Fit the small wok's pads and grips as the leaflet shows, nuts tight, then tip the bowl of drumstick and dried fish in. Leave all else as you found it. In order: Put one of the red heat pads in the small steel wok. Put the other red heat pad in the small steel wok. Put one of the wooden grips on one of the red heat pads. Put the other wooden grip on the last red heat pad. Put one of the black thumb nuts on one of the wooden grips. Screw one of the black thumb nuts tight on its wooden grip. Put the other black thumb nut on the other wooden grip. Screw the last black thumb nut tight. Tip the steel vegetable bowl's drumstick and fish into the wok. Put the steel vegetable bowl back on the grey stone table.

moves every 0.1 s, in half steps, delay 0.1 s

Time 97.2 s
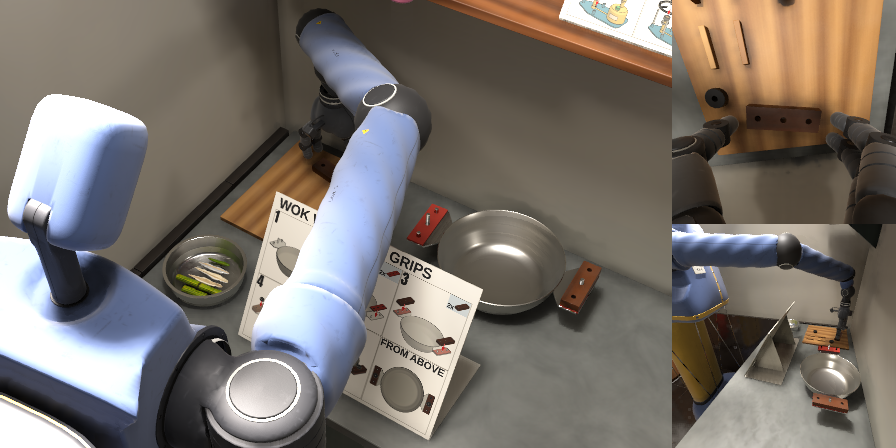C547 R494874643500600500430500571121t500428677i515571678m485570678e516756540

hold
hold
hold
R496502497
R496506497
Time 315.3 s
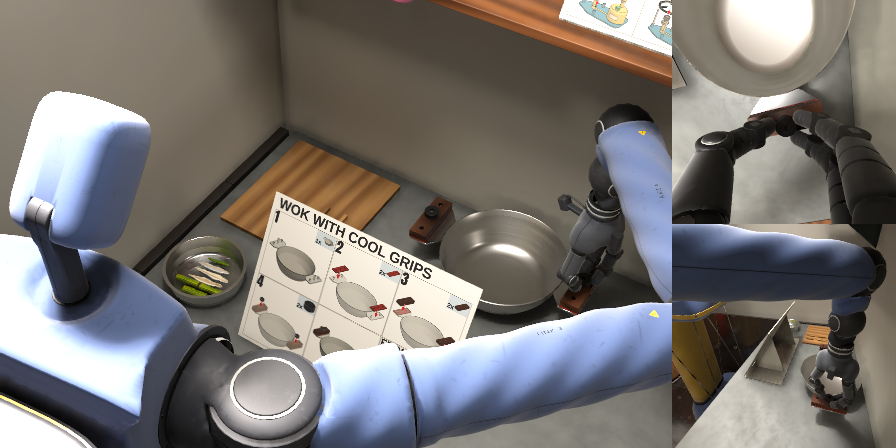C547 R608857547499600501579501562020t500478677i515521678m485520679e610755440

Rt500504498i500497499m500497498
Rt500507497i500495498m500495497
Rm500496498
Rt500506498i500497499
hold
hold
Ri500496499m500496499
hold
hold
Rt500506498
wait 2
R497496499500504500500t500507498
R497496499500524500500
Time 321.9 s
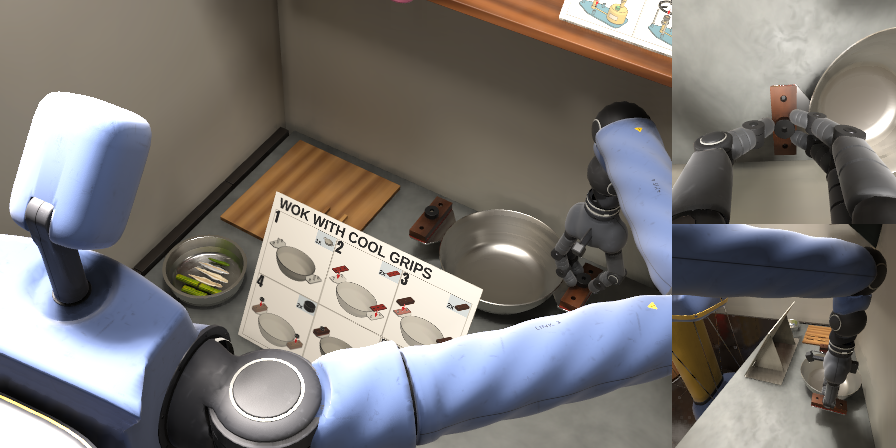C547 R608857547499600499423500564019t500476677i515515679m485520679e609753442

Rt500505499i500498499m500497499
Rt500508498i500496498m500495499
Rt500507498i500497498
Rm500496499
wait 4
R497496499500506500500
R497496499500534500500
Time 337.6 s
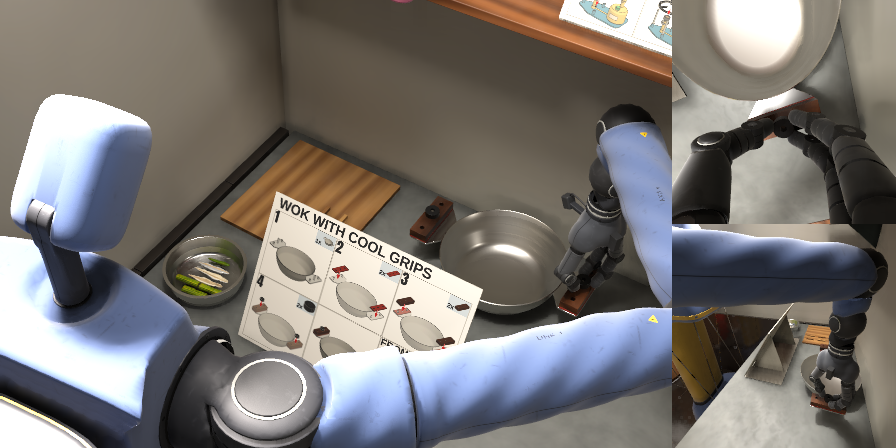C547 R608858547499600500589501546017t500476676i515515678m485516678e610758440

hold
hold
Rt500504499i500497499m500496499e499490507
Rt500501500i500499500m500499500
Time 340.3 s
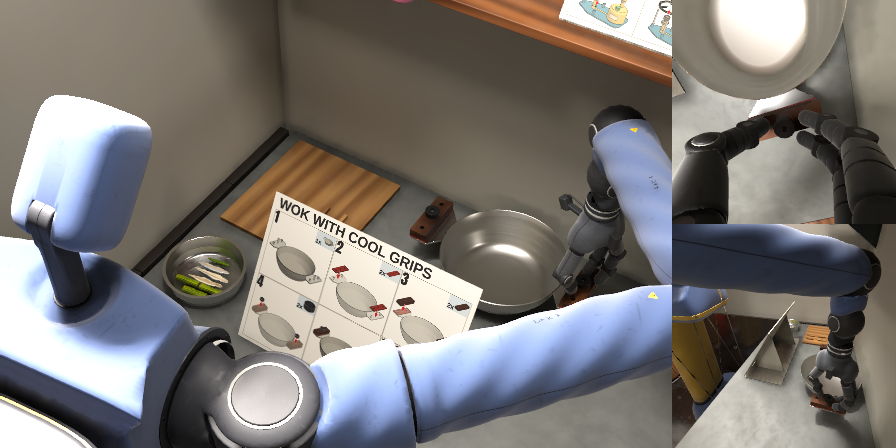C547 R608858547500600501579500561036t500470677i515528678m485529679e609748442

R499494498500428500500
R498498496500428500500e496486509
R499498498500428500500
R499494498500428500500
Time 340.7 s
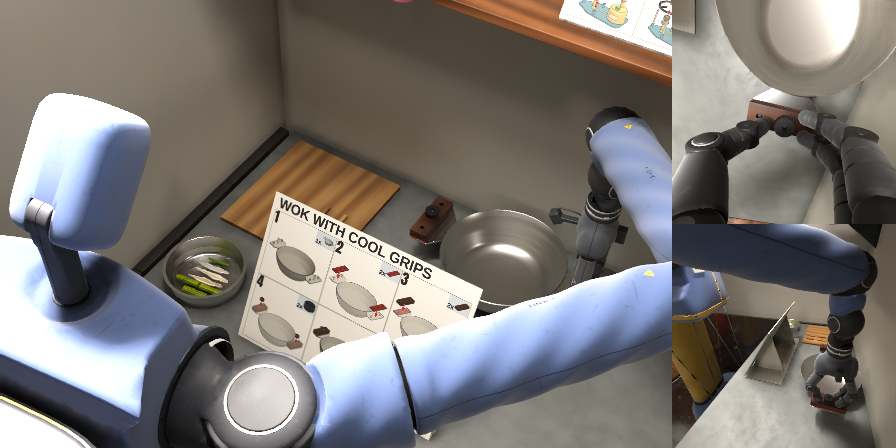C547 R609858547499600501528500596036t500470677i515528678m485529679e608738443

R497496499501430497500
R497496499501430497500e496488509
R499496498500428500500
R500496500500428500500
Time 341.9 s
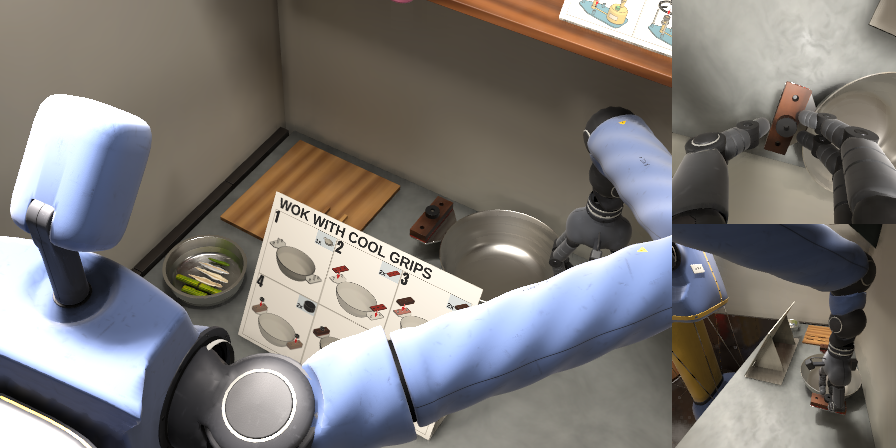C547 R609858547500600500404500527036t500470677i515528678m485529679e606730446

R498496501500428500500e502516504
R498498501500428500500
R497496499499430498500
R495496498499430498500e498504505
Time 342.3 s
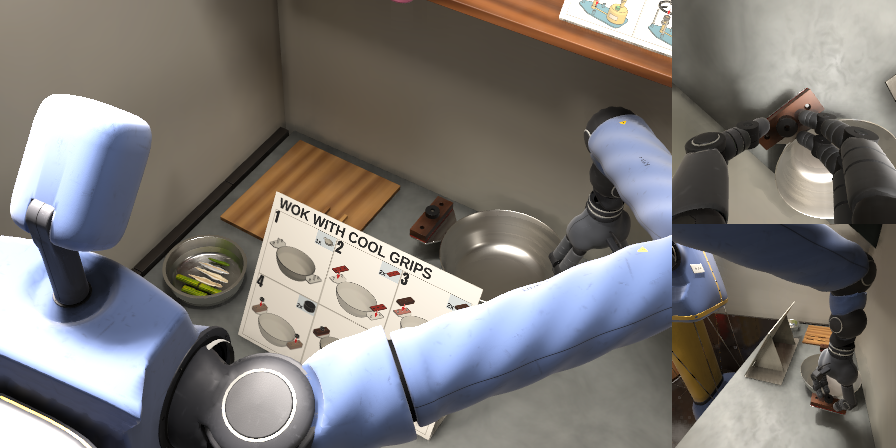C547 R609858547500600500406500466036t500470677i515528678m485529679e606729446

R496494500500428500500e502512499
R497496499500428500500
R497496499500428500500
R496496500500428500500e500506504
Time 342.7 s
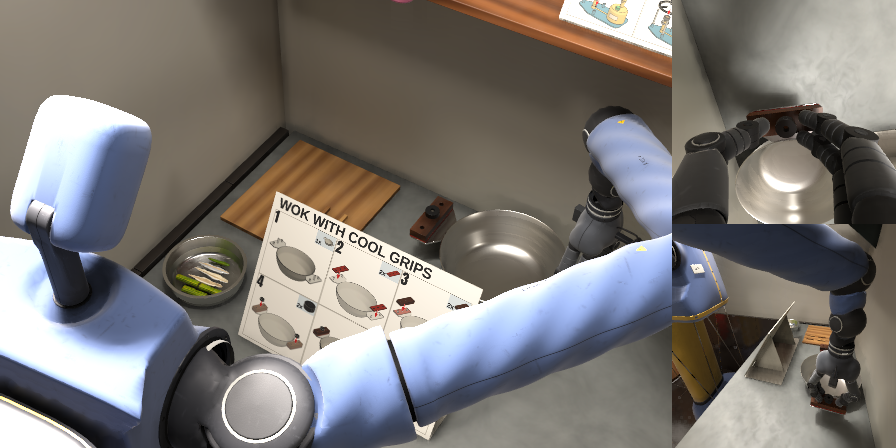C547 R609858547500600500438500421036t500470677i515528678m485529679e606729446

R497496499502430499500e503516501
R499498498502430499500
R497498499500428500500
R496496500499428498500
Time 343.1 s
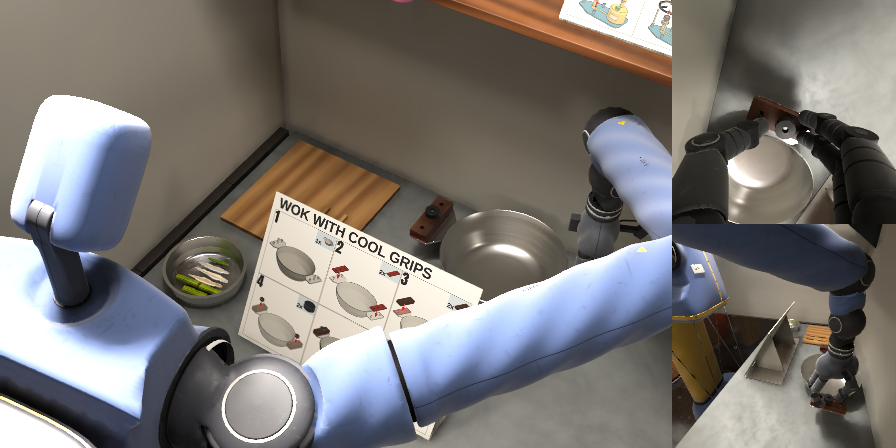C547 R609858547500600500482500402036t500470677i515528678m485529679e606730446

R496496500499428498500e498500508
R496496500500430500500e503516501
R497498499500432500500e504518495
R498498496500444500500
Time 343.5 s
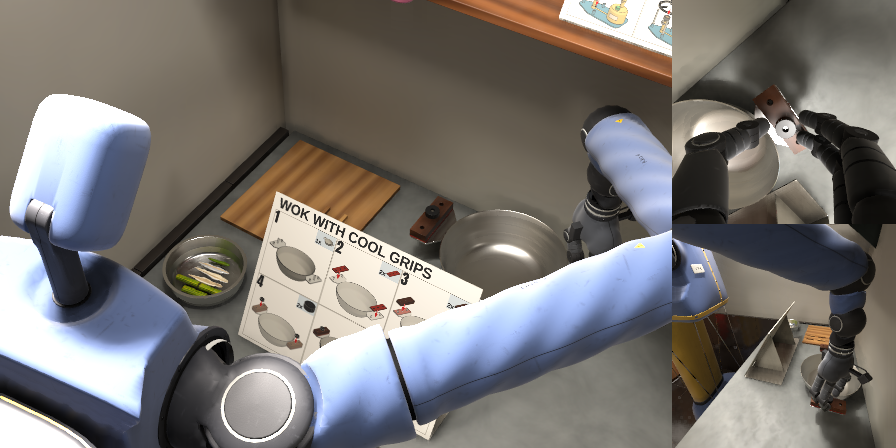C547 R609858548500600500536500407036t500470677i515528678m485529679e606729447

R496496497500460500500
R496496500500478500500
R497496499
hold
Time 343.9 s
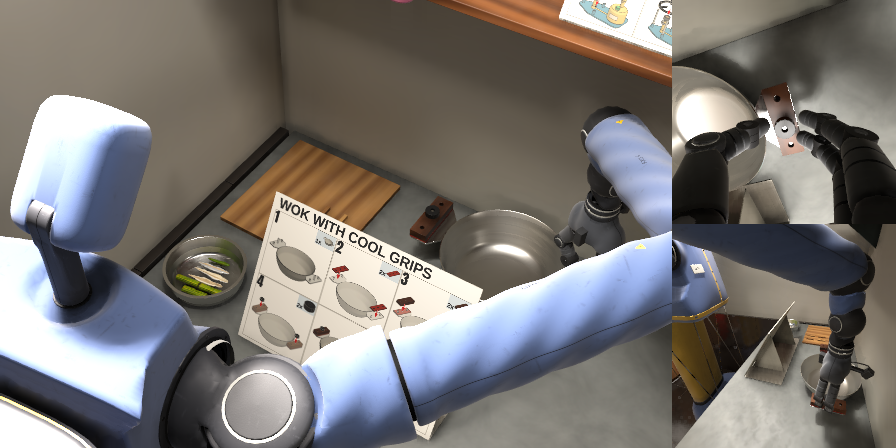C547 R608858548500600500559500419036t500470677i515528678m485529679e606729447

hold
hold
R496496497t500505500i500494500m500494500
R495494498
Rt500505500m500494500
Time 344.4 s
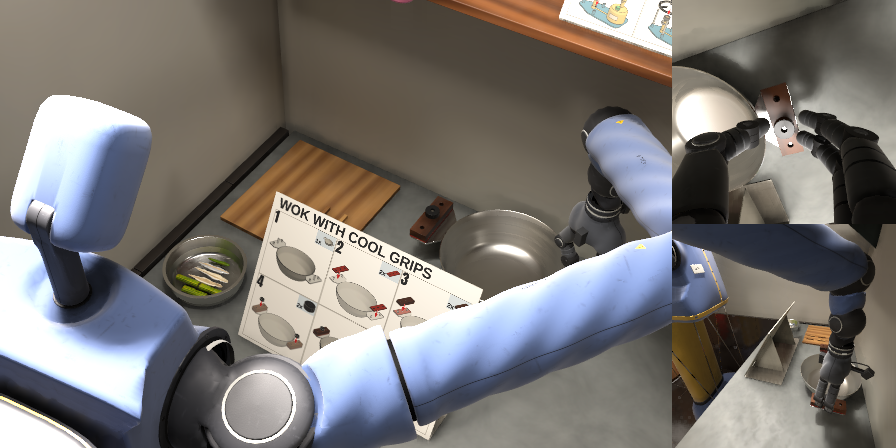C547 R609858547500600500558500419034t500471677i515527678m485528679e606729446

Rt500505500i500494500m500494500
Rt500505500i500494500m500494500
Rt500505500i500494500m500494500
Rt500499500i500494500m500497500
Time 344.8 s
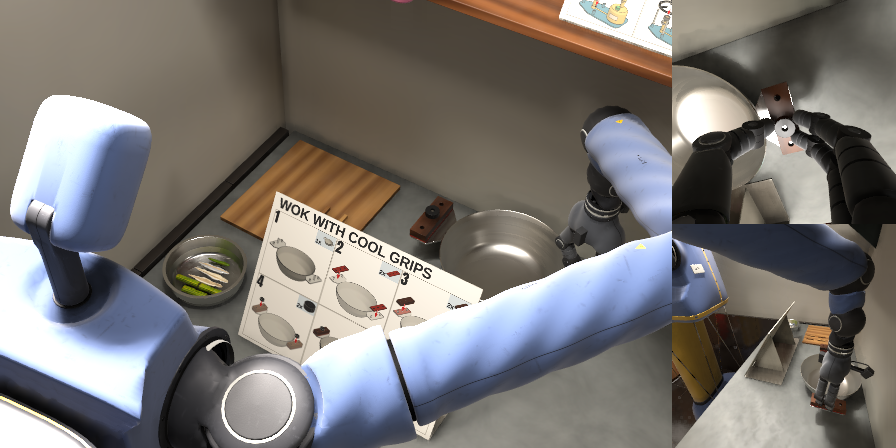C547 R608857547500600500558500419020t500477677i515519678m485520679e606729446

Rt500502500i500499500m500497499
Rt500505498i500497498m500495498
Rt500509497i500496498m500494497
Rt500508497
hold
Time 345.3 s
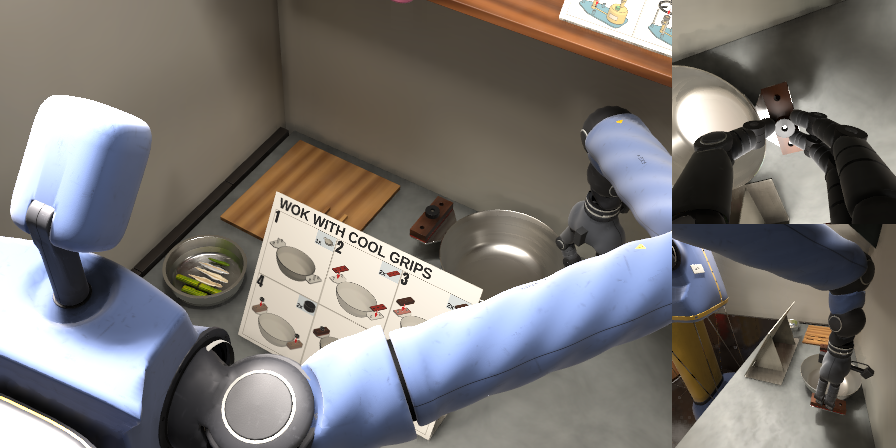C547 R608858547500600500558500419017t500478677i515517678m485518678e606729446

R497496499502502499500
R497496499502512499500
R497496499500524500500m500494498
R497496499500538500500
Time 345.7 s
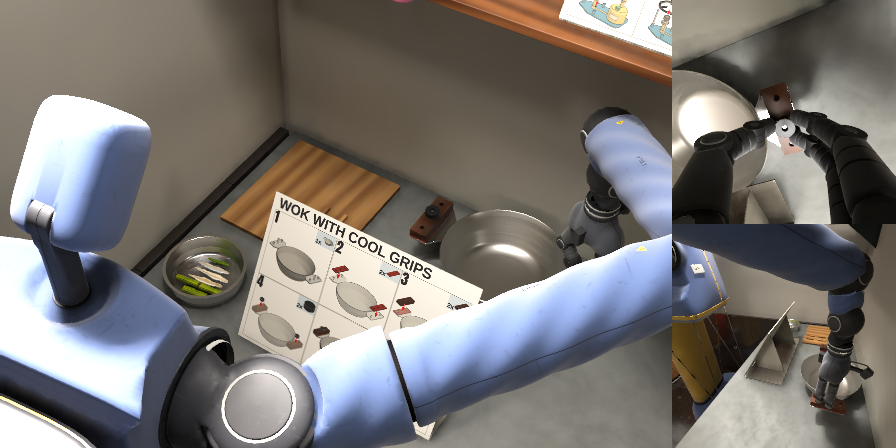C547 R608858547500600500551500414017t500478677i515517678m485518678e606730446

R497496499500548500500i500495498
R497496499500552500500t500508497m500493498
R498496501500554500500t500509497
R497496499500554500500
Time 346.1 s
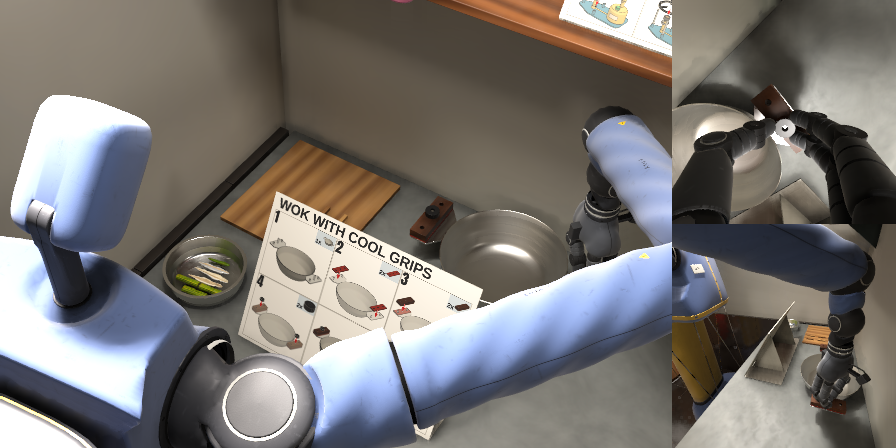C547 R608858547500600500519500402017t500478676i515517678m485518678e607732445

R497496499500552500500i500494498m500492498e501510502
R497496499500552500500
R497496499500552500500
R497496499500552500500
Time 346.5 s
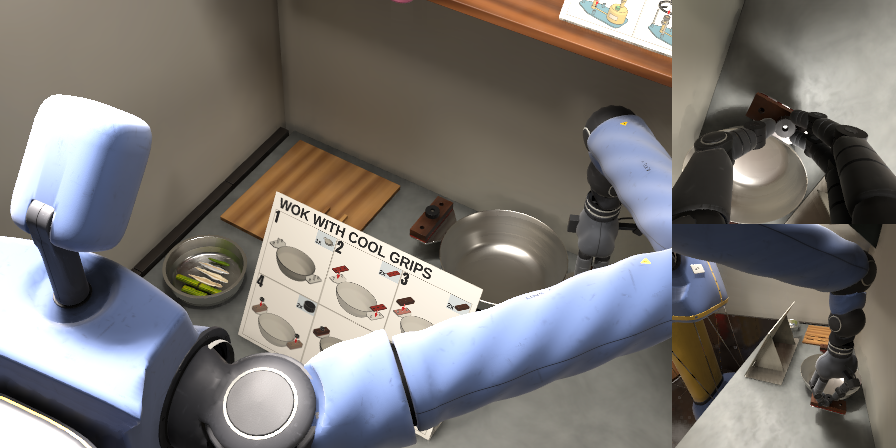C547 R609858547500600500473500404017t500478676i515517678m485518679e608735444

R497496499500552500500
R497496499500554500500
R497496499500554500500
R497496499502552499500e501512502
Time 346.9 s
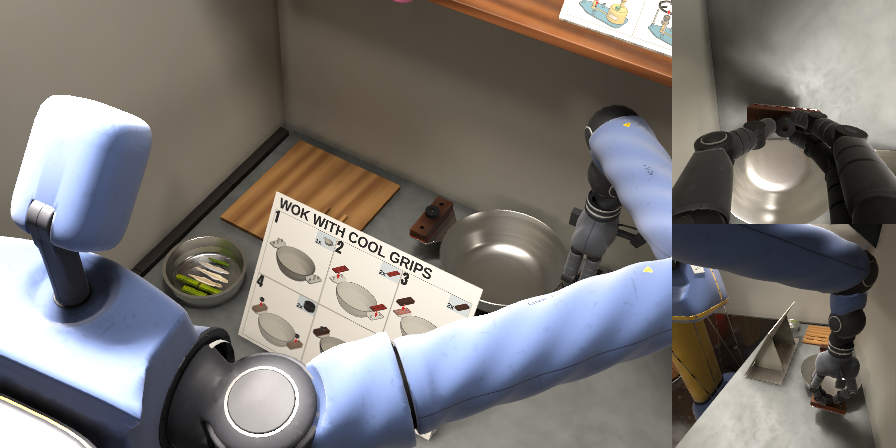C547 R609858547500600500437500422017t500478676i515517678m485518679e608738444

R497496499502552499500
R497496499500552500500
R497498499500552500500e500512504
R497496499500554500500e497488506
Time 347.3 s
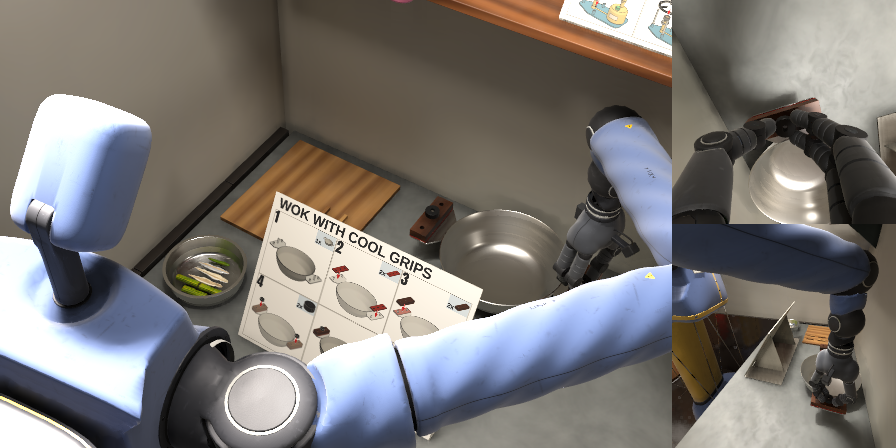C547 R609858547500600500414500449017t500478676i515517678m485518679e609739443

R497496499500554500500
R497496499500552500500e498502505
R497496499500552500500
R496496497500552500500
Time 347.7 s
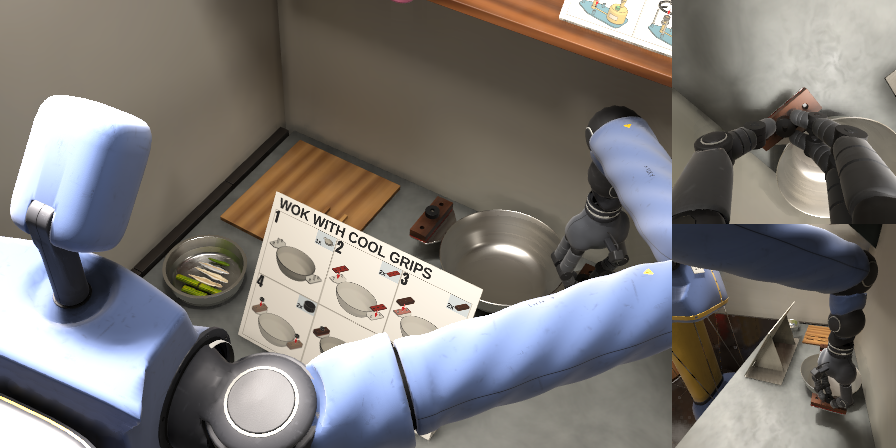C547 R609858547500600500401500488017t500478676i515517678m485518679e608738443

R496496497500554500500
R497496499500554500500e497490506
R497494499500552500500
R496494497500552500500e498500505
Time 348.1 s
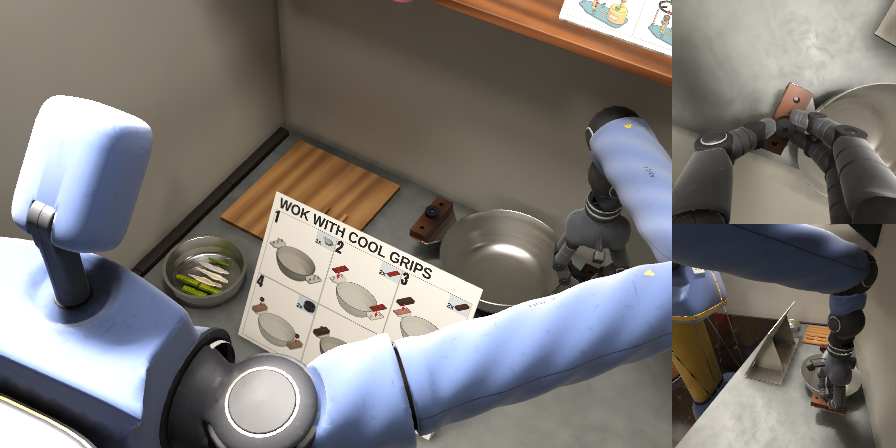C547 R609858547500600500404500528017t500478677i515517678m485518679e608738443

R496496497500552500500
R496494497500552500500
R496494497500554500500
R496496497500554500500e500506504
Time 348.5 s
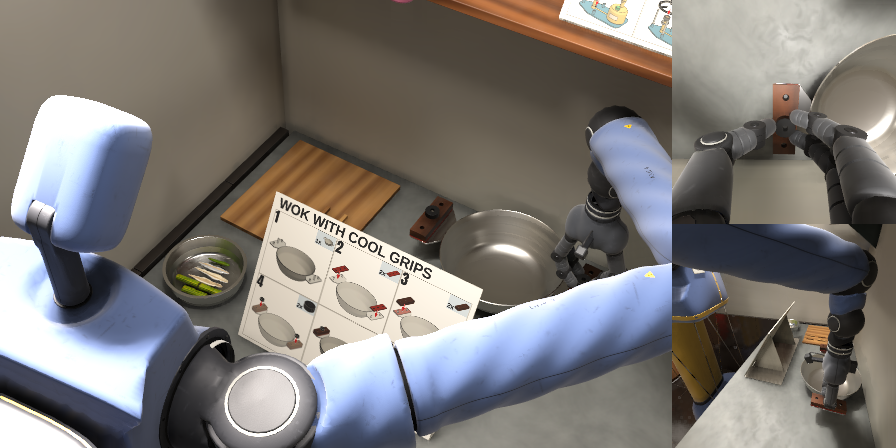C547 R609858547500600500427500568017t500478677i515517678m485518679e609739443

R496496497500552500500e496486509
R497496499500552500500
R496494497500554500500
R496496497500554500500e501510502
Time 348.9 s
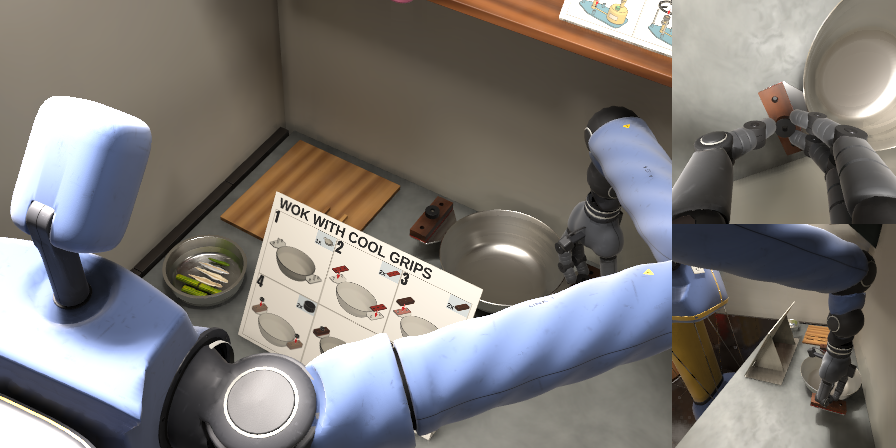C547 R608858547500600500460500592017t500478677i515517678m485518679e608739443

R496496497500552500500
R496494500500552500500e499502503
R497494499500552500500e496488509
R497496499500552500500
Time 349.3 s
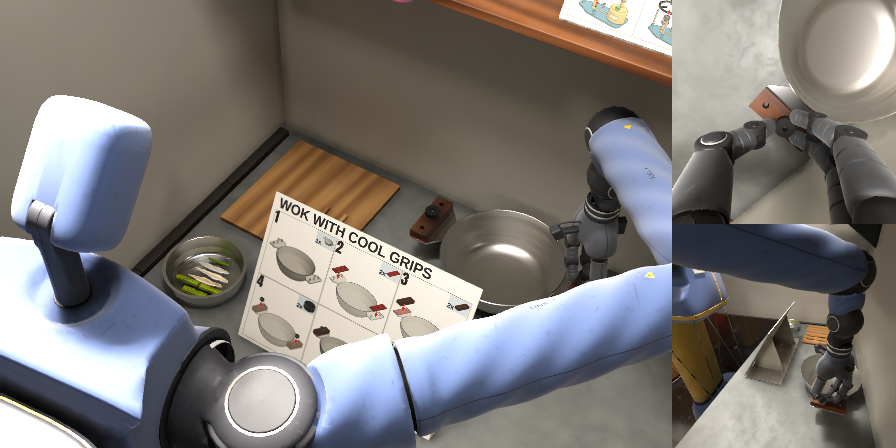C547 R608858547500600501499499600017t500478677i515517678m485518679e608737443

R497496499500554500500
R497496499500554500500e501512502
R497496499500552500500
R497496499500552500500
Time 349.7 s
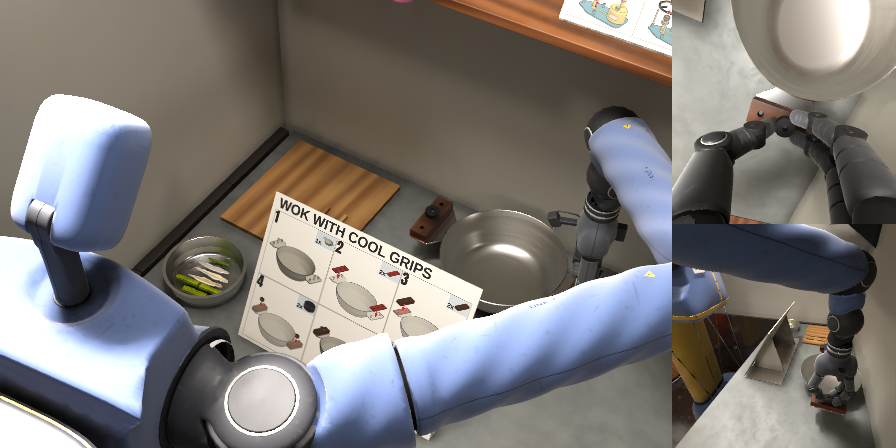C547 R608858547500600500535500594017t500478677i515517678m485518679e608739443

R496496497500552500500e501510502
R496496497500552500500e497488506
R496496500500552500500
R496494500500542500500e498500505
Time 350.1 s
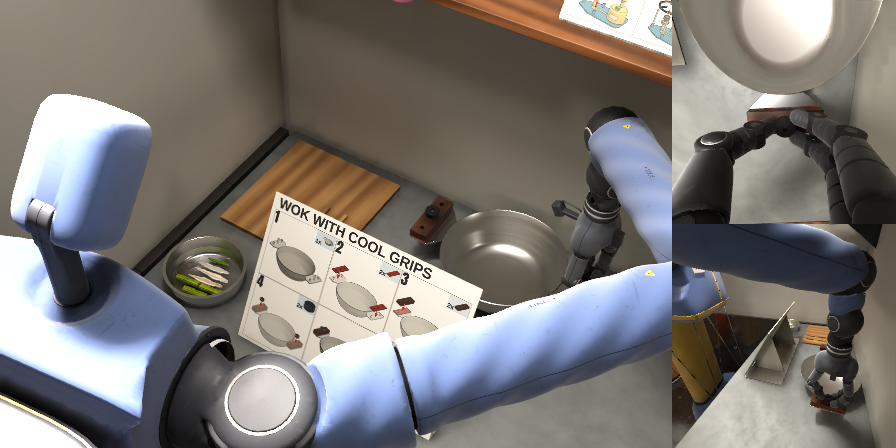C547 R608858547500600500573500569017t500478677i515517678m485518679e608738443

R497494499500530500500
R497494499500516500500
hold
hold
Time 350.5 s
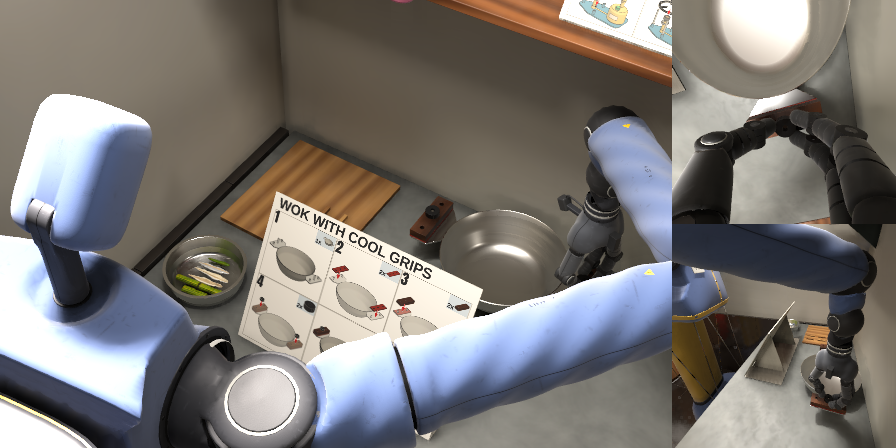C547 R608858547500600500582500558017t500478677i515517678m485518679e608738443

hold
hold
hold
R497492499
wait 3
Rt500504499i500497499m500496499
Rt500499500i500499500m500499500
Rt500499500i500502500m500501500
Rt500498500i500503500m500503500
Rt500497499i500504499m500504499
Rt500492499i500509499m500510499
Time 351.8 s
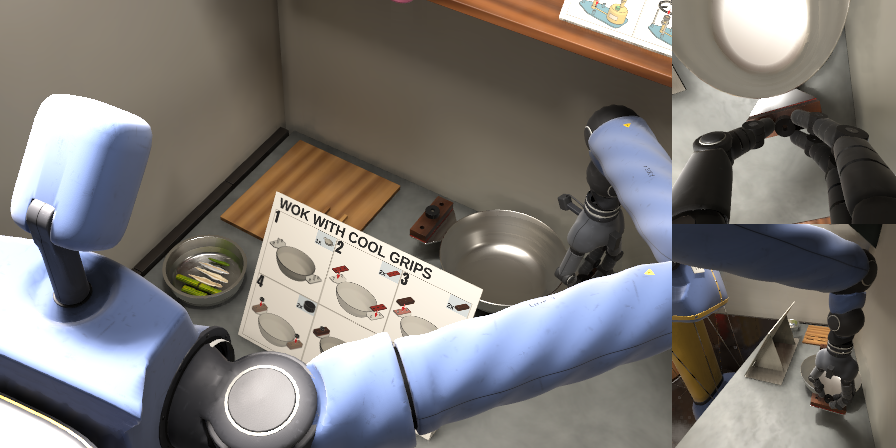C547 R608857547500600500581500558022t500476677i515519678m485521679e608738443

Rt500494500i500509500
Rt500497500m500506499
hold
Ri500501500
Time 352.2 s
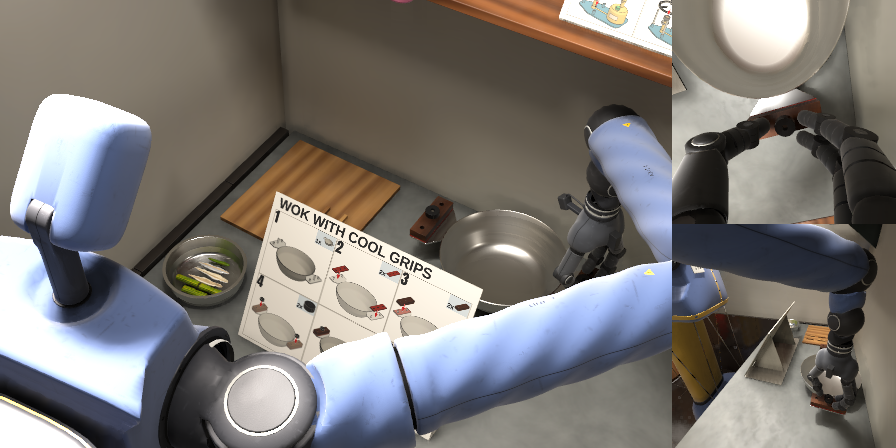C547 R608857547500600500581500558036t500470676i515528678m485529678e608738443

R496496497502490499500m500499500
R496496497502474499500
R497496499500454500500
R498496501499434498500e495488512
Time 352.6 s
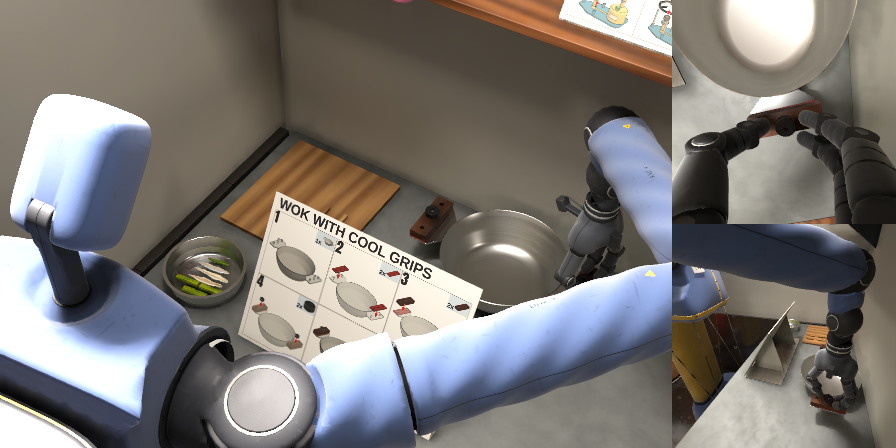C547 R608857547500600501576499565036t500470676i515528678m485529678e609738442

R499496498499422498500
R499496498500418500500
R499496498500418500500e496488509
R499496498499420498500
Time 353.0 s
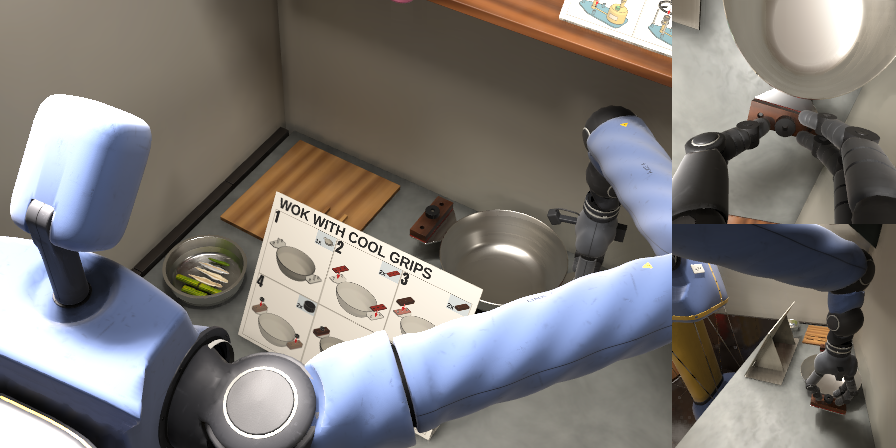C547 R608857547500600501529499596036t500470676i515529678m485528678e608735443

R498496501500420500500e494482510
R500498500500418500500
R500494500499418498500
R499496498499418498500
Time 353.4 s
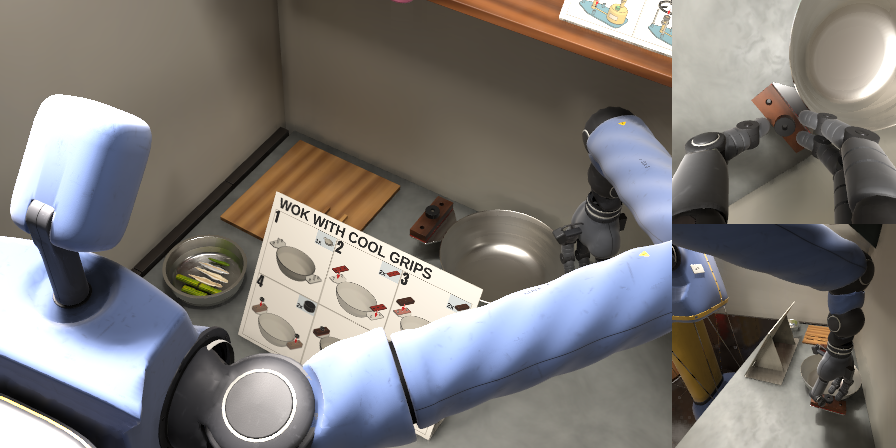C547 R609857547500600500460500592036t500470676i515529678m485528678e606730445

R497496499500418500500e501508502
R497496499500420500500
R499498498500420500500
R496496502500418500500e498500508
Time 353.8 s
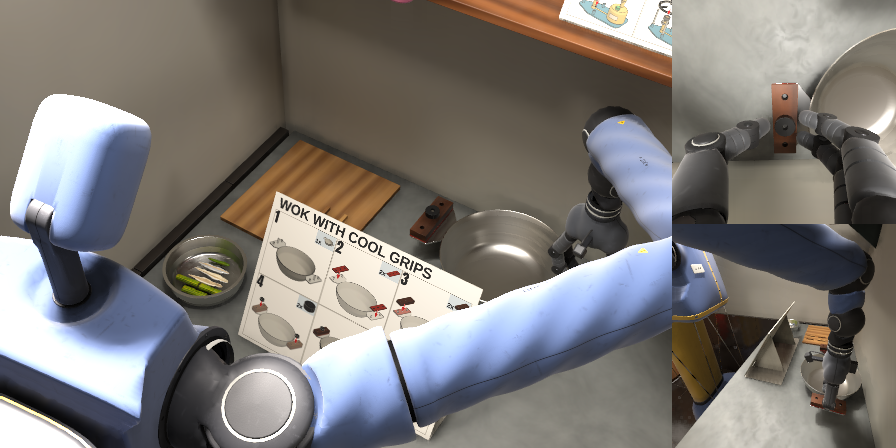C547 R609857547500600500414500551036t500470676i515529678m485528678e606729446

R496496502499418498500e500510504
R497496499501420497500
R497496499500420500500
R497494499500418500500e499508507
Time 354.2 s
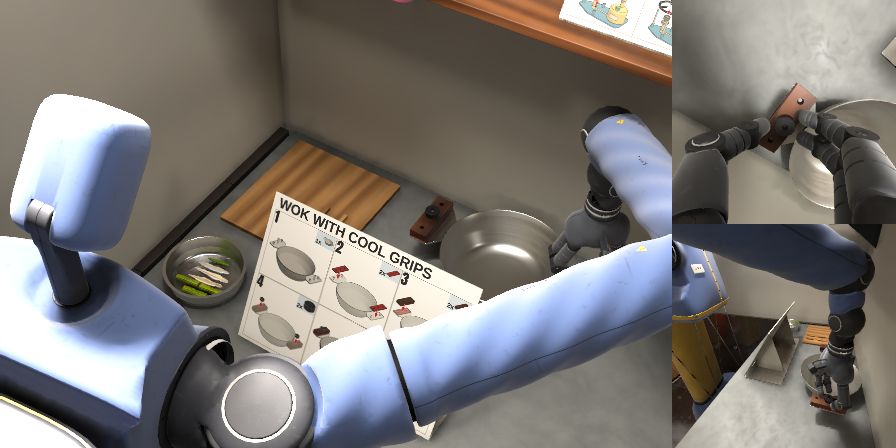C547 R609857547500600500400500491036t500470676i515529678m485528678e606728446

R497496499500418500500
R497498499500420500500
R496496502501418497500e500508504
R496496500501418497500e503516501
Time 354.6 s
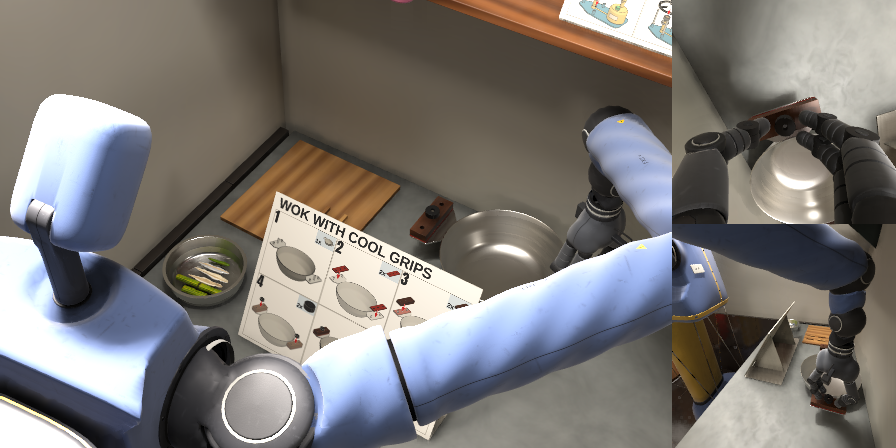C547 R609857547500600500420500440036t500470676i515529678m485528678e606728446

R496498497500420500500
R496496500500420500500
R496496500500418500500e500510504
R496496500499418498500
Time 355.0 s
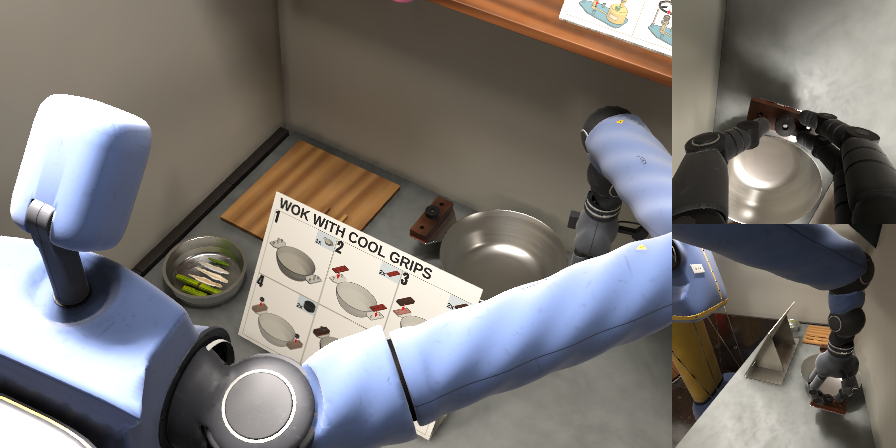C547 R608857548500600500478500402036t500470676i515529678m485528678e606729446

R496498497499420498500
R496494497500418500500e499500503
R496496497500428500500e504516498
R496496497500446500500
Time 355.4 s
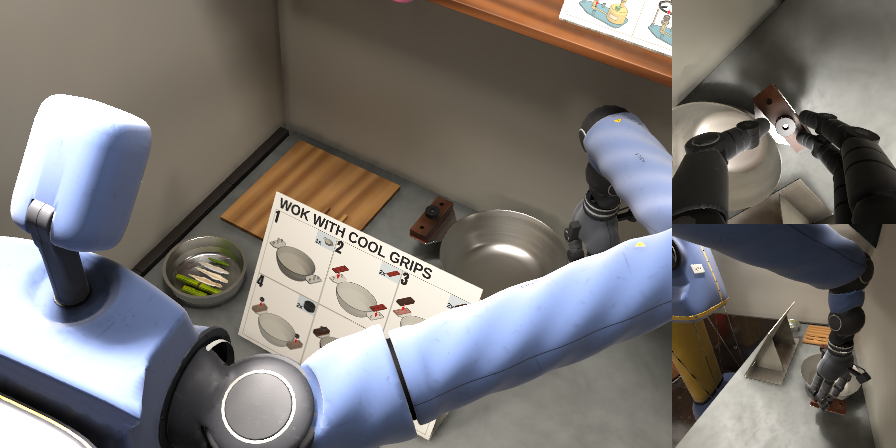C547 R608857547501600500539500408036t500470676i515529678m485528678e606729446

R499498498500466500500
R497496499500484500500
hold
R497496499
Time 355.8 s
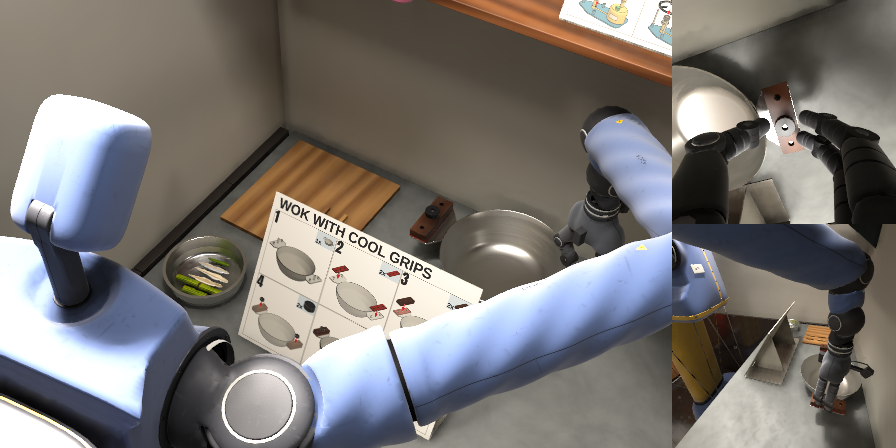C547 R608857547500600500559500419036t500470676i515529678m485528678e606729446

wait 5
R497498499
hold
hold
hold
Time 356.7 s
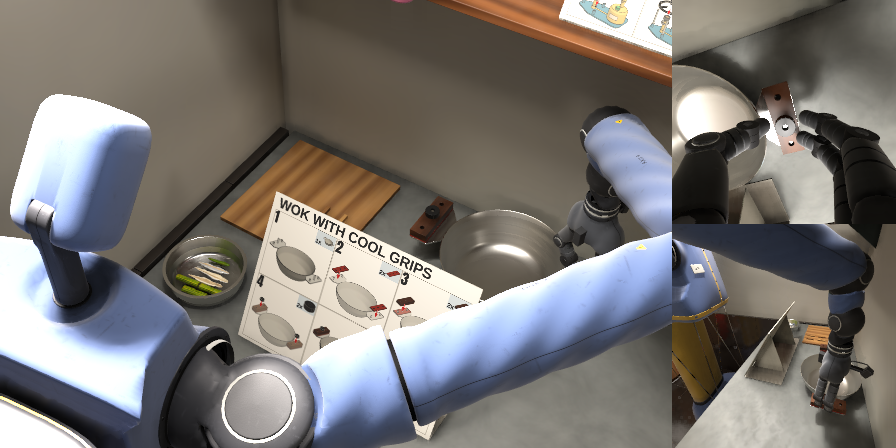C547 R608857547500600500558500419036t500470676i515529678m485528678e606729446

Rt500504500i500495500m500496500
hold
R497498499t500504500i500495500m500496500
Rt500504500i500495500m500496500
Rt500504500i500495500m500496500
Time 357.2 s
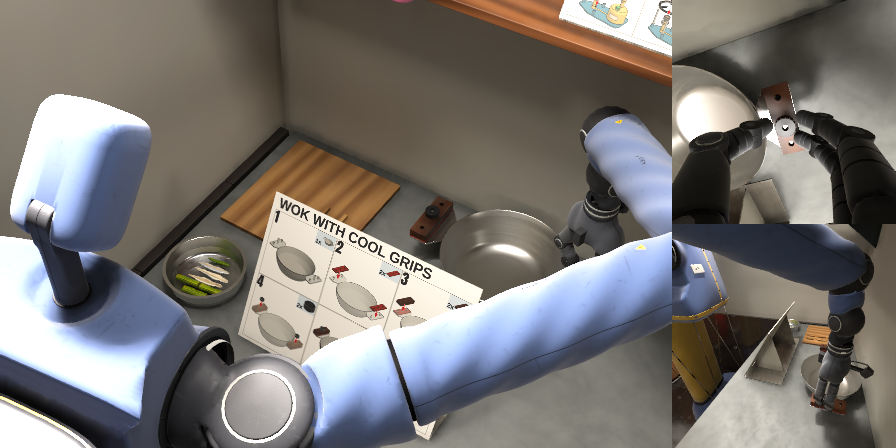C547 R608858547500600500558500419026t500475676i515523678m485524678e606729446

Rt500504500i500495500m500496500
Rt500504500i500495500m500496500
Rt500499500i500499500m500496500
Rm500496500
Rt500502499i500497499m500499500
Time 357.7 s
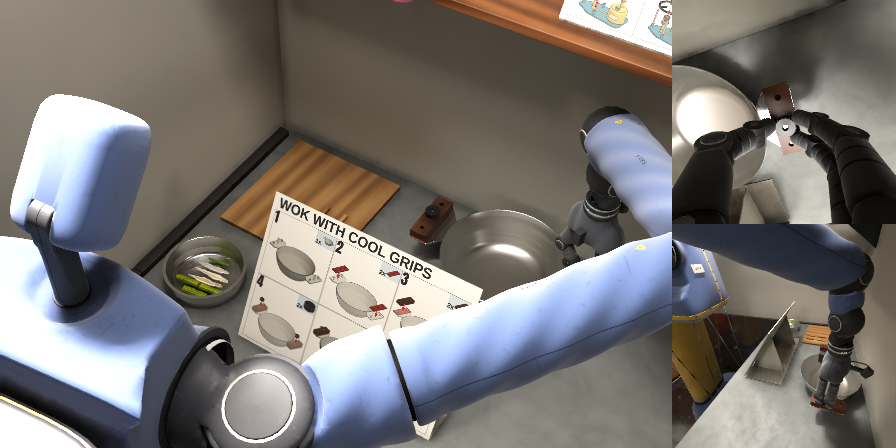C547 R608858547500600500558500419020t500477677i515520679m485519678e606729446

Rt500507498i500495498m500497499
Rt500509498i500493498m500496498
hold
Rm500496498
Rt500506498
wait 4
Rt500507498i500493498m500495499
hold
Rt500507497
Rt500508497m500495498
R496496497500506500500
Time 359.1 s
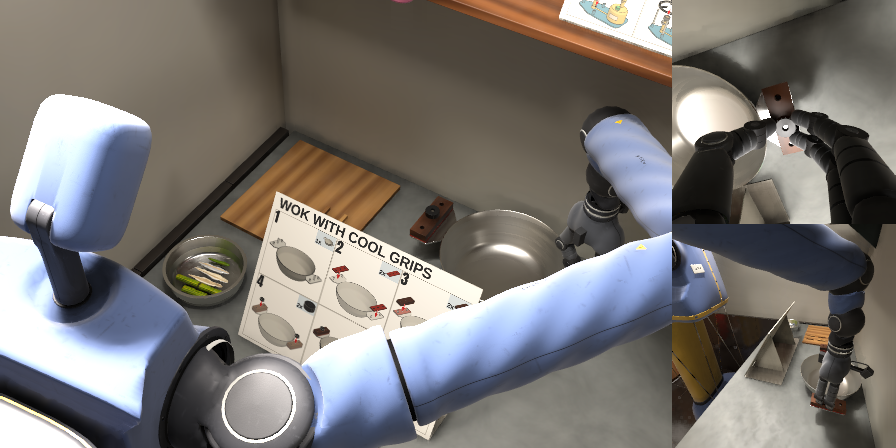C547 R608858547500600500558500419017t500479676i515518678m485518678e606729446

R496496497500514500500
R497496499500526500500i500493497m500495498
R497496499500538500500
R497496499500544500500t500509497i500492497m500494498
